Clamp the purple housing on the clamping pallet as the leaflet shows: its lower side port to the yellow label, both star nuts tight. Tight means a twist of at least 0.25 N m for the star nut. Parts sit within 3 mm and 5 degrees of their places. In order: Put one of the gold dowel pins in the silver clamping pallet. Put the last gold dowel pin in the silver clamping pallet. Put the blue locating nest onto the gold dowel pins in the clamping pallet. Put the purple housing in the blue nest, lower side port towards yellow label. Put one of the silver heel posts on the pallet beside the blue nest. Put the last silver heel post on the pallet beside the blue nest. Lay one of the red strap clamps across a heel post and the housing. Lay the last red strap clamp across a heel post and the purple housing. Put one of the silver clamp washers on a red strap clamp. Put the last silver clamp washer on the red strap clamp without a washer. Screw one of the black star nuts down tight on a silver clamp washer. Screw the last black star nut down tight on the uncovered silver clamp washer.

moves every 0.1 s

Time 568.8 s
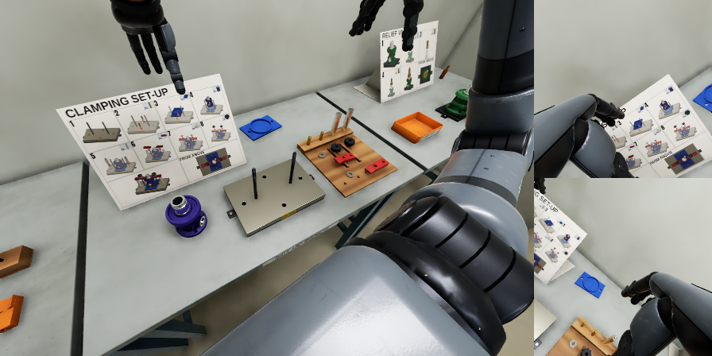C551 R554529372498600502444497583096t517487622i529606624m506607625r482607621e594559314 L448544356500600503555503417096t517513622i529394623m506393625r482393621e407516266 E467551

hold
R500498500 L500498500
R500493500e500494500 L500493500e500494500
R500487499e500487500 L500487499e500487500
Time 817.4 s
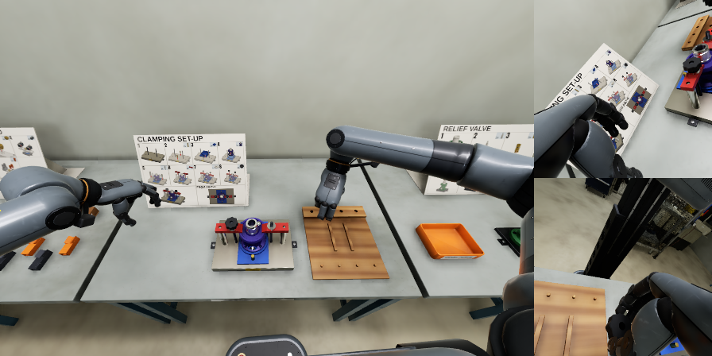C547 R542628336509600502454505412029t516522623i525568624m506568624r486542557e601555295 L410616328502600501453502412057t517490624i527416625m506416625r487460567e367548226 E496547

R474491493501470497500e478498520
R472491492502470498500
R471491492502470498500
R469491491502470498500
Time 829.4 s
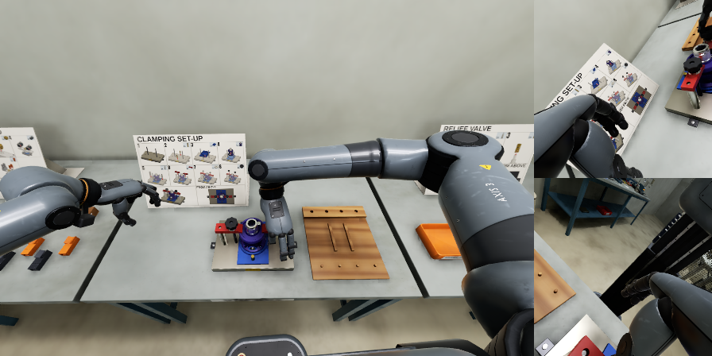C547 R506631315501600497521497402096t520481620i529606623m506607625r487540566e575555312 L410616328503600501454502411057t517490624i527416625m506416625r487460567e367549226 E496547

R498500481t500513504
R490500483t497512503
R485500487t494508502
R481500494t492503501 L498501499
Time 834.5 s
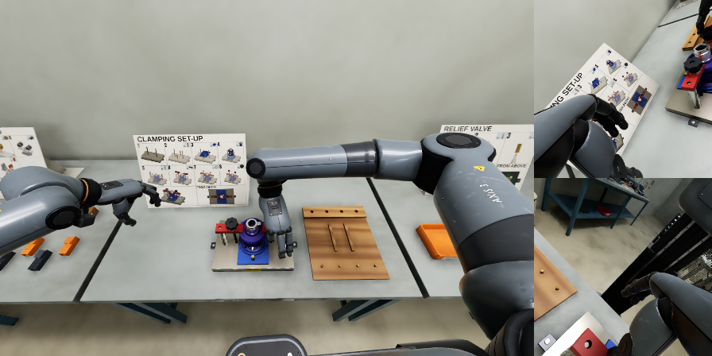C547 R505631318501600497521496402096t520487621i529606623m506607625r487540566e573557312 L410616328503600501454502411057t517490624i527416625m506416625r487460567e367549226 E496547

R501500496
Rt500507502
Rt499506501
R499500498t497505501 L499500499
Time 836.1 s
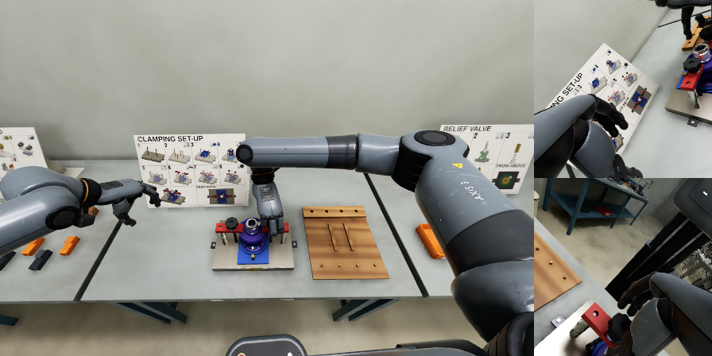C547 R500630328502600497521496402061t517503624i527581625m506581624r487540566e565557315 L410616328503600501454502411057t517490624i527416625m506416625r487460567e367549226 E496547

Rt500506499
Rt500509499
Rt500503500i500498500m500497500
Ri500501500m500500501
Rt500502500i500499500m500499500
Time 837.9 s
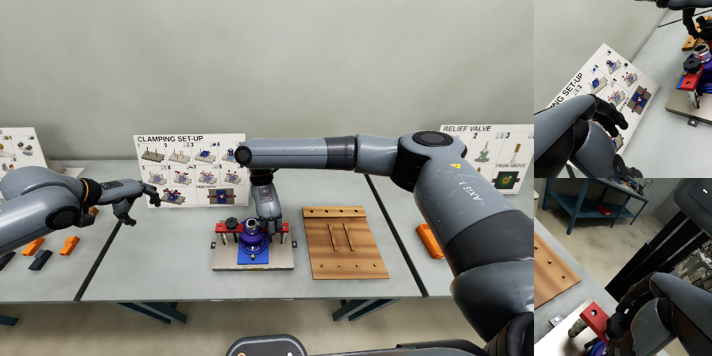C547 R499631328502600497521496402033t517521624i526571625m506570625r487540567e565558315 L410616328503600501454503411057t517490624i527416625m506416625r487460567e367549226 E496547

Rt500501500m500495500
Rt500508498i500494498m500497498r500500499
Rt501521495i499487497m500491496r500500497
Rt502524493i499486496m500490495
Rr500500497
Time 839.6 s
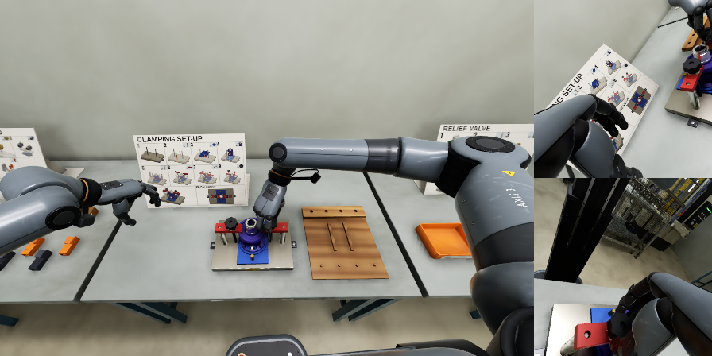C547 R498631329499600497442497419028t513524623i525569625m506568624r487542557e582556309 L409616328503600501454502411057t517490624i527416625m506416625r487460567e367549226 E496547

Rt509531489r500501500
R499500500501505501500
R499500500501525500500
R500500499501544500500
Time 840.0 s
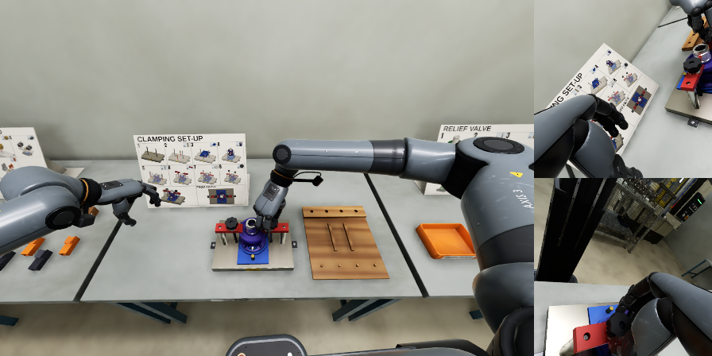C547 R498631329499600497430498429027t515524623i525569625m506567624r486543557e586555307 L410616328503600501454502411057t517490624i527416625m506416625r487460567e367549226 E496547

R500500499501549500500e532484480
R501501500500546500500
R500500500500532501500t511532489
R500500499500515501500
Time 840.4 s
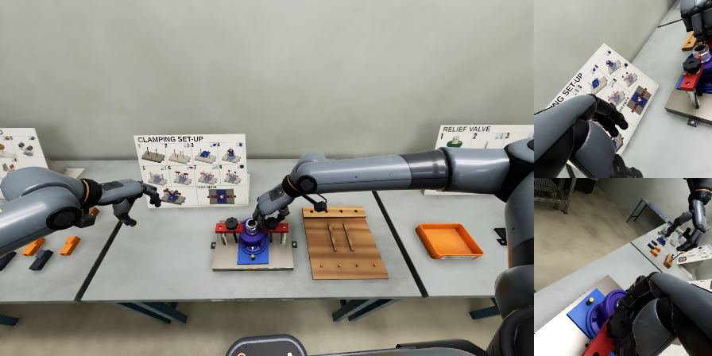C547 R498631330498600499401497484027t511524623i525568624m506567624r486543557e596550300 L410616328503600501454503411057t517490624i527416625m506416625r487460567e367549227 E496547

Rt514532489
hold
Rt515532489
R500500500501510499500
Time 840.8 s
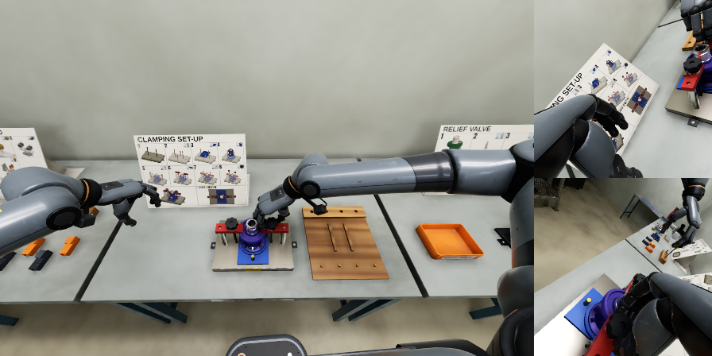C547 R498631330497600499401497487027t511524623i525568624m506567624r486543557e597550299 L410616328503600501454502411057t517490624i527416625m506416625r487460567e367549226 E496547

R501501500501524499500t516532488m500486494
R500500499500528500500
R500500499500517501500e507501495
Rt517533488
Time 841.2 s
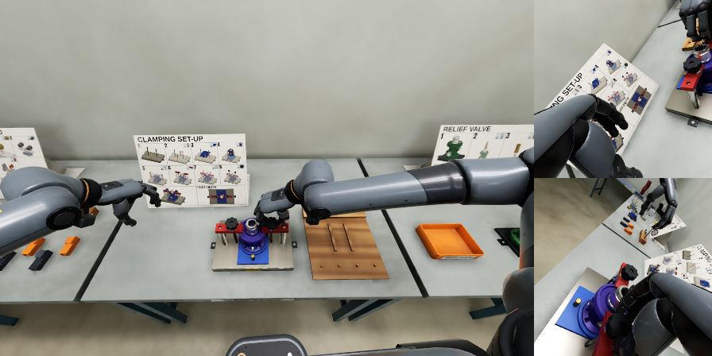C547 R498631331497600500401497515027t511524623i525568625m506567624r486543557e600549296 L410616328503600501454502411057t517490624i527416625m506416625r487460567e367549226 E496547

hold
hold
Rt512520495i499490497m500492497
Rt502504500i500498500m500499500
Rt500499500i500501500m500501500
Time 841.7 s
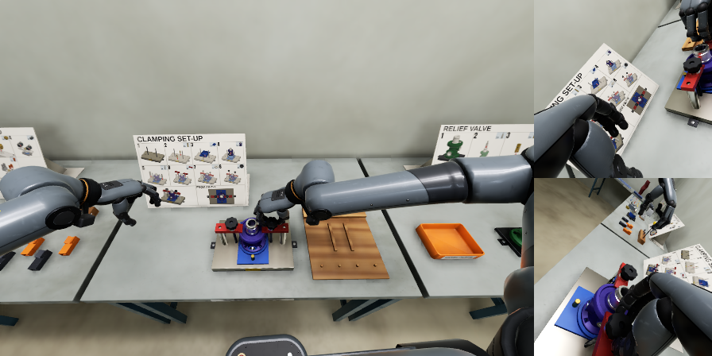C547 R498631331497600500401497516028t511523623i525568625m506567624r486543557e600549296 L410616328503600501454502411057t517490624i527416625m506416625r487460567e367549226 E496547

Rt500499500i500502500m500501500
Rt501499500i500502500m500502500
Rt502498500i500503500m500502500
Rt504493500i501507500m500508500r500499503
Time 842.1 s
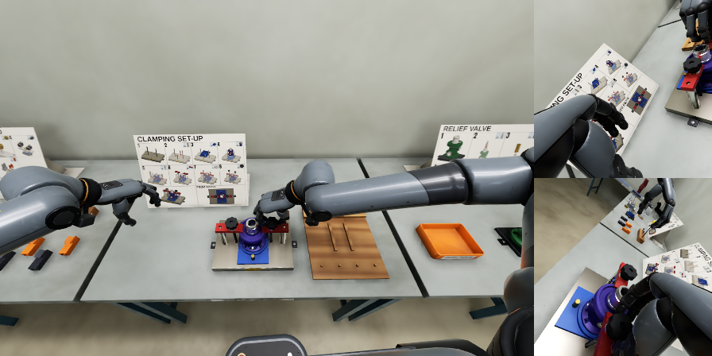C547 R498631331497600500402497517033t510520623i526571625m506570624r486543557e600549296 L410616328503600501454502411057t517490624i527416625m506416625r487460567e367549226 E496547

Rt506489500i501511500m500512500r500499505
Rt505492500i501508500m500509500r500499505
Rt503497500r500499505
Rr500499505
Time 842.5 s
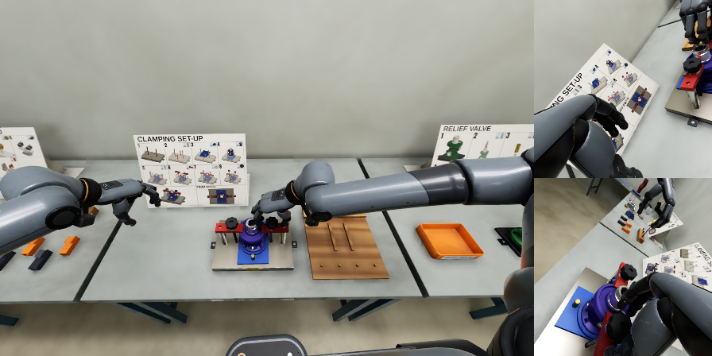C547 R498631331497600500402497517052t516511623i527580625m506580624r487542562e600549296 L410616328503600501454503411057t517490624i527416625m506416625r487460567e367549226 E496547

Rr500499504
hold
hold
R500490499
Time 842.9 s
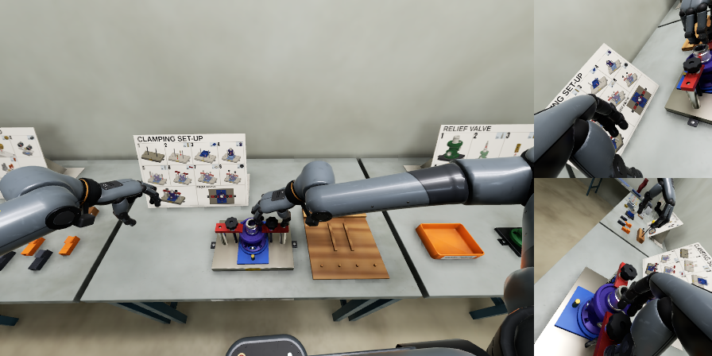C547 R498631331497600500402497517052t517512623i527581625m506581624r487541566e600549296 L410616328503600501454502411057t517490624i527416625m506416625r487460567e367549226 E496547

R501479499500501500500
R507470502500503500500
R516467506500506500500
R531472510500510500500
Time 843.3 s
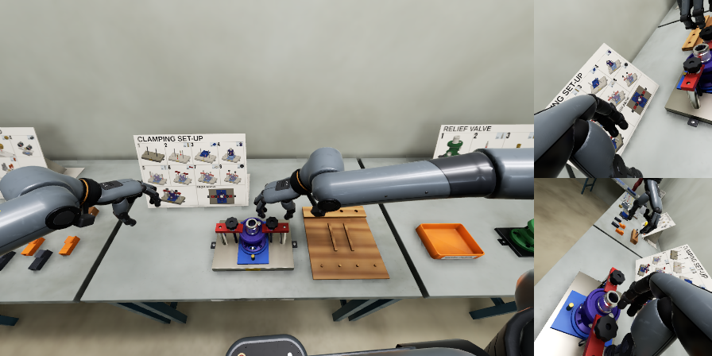C547 R502619332497600501403497522052t517512623i527581625m506581624r487541566e604542292 L410616328503600501454502411057t517490624i527416625m506416625r487460567e367549226 E496547

R543480514499515500500
R549488515499521500500
R551494515500525500500
R552498515500527500500
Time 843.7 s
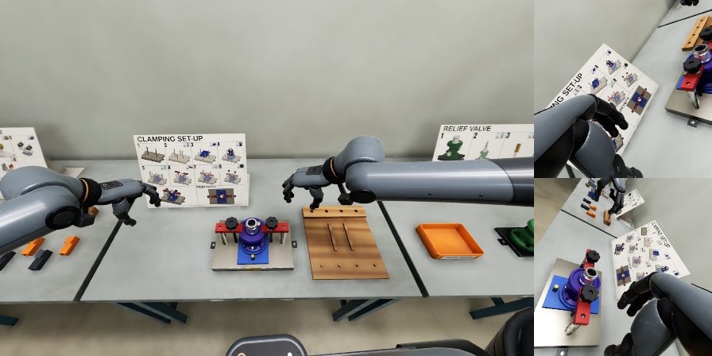C547 R522613339497600501414497550052t517512623i527581625m506581624r487541566e613537276 L410616328503600501454503412057t517490624i527416625m506416625r487460567e367549226 E496547

R551501515500527499500
R549504515500525499500
R548507516500521500500
R545512516500516500500
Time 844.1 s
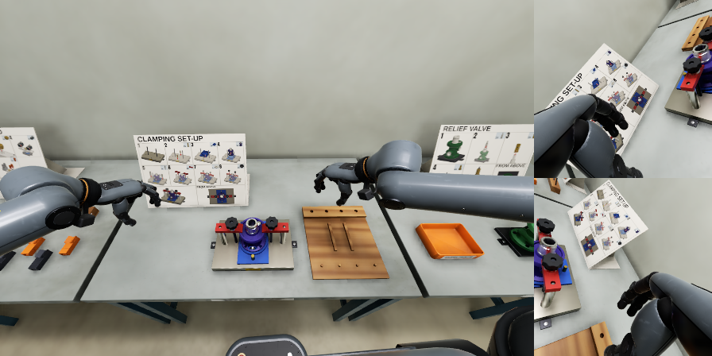C547 R546614346498600502438497579052t517512623i527581625m506581624r487541566e618534263 L410616328503600501454503411057t517490624i527416625m506416625r487460567e367549226 E496547

R540515514500511499500 L500500500
R527516509500506499500
R514514505501503500500
R505508502
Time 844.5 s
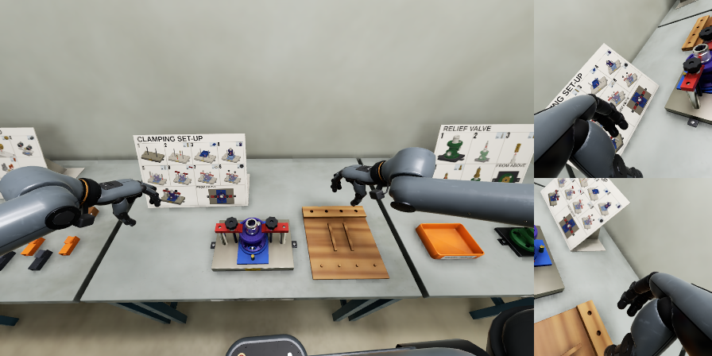C547 R558621350498600502448497585052t517512623i527581625m506581624r487541566e618535261 L409616328503600501454502411057t517490624i527416625m506416625r487460567e367549226 E496547

hold
hold
hold
R500500500
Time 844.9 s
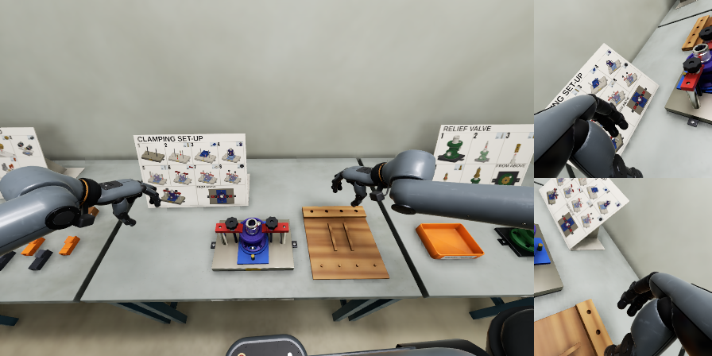C547 R559622350498600503448497585052t517512623i527581625m506581624r487541566e619536261 L410616328503600501454503411057t517490624i527416625m506416625r487460567e367549226 E496547

hold
hold
hold
hold
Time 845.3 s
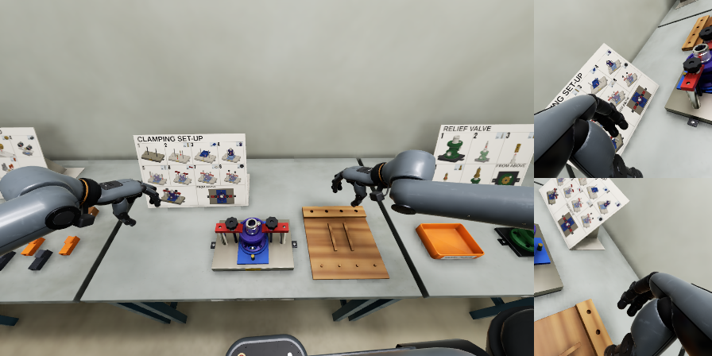C547 R559622350498600503448497585052t517512623i527581625m506581624r487541566e619536261 L410616328503600501454502411057t517490624i527416625m506416625r487460567e367549226 E496547

done
